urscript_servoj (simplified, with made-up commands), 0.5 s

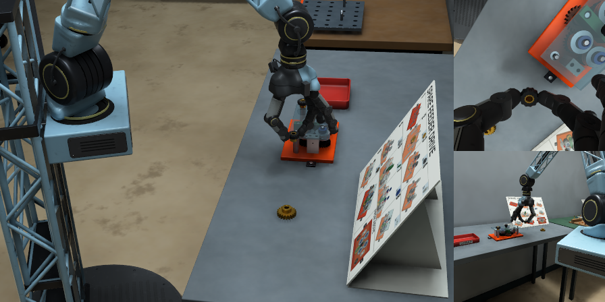R joints 46 21 32 121 -17 42 -19, 567 -172 112, 0 0 -100, 96 27 0, 22, tips 0 -24 175, 30 95 176, 0 22 177, -30 95 176. Torso joints 472. Camera 207 -1664 949, 11 86 -50, 99 -15 -5
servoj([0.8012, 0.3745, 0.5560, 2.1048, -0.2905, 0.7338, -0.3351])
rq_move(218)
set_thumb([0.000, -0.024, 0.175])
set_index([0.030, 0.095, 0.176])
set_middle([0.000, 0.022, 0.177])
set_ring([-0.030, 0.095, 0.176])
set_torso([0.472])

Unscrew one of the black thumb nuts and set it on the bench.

servoj([0.6054, 0.4099, 0.3140, 2.1293, -0.2101, 0.6278, 0.4696])
rq_move(243)
set_thumb([0.000, -0.012, 0.171])
set_middle([0.000, 0.001, 0.169])
set_ring([-0.030, 0.095, 0.177])
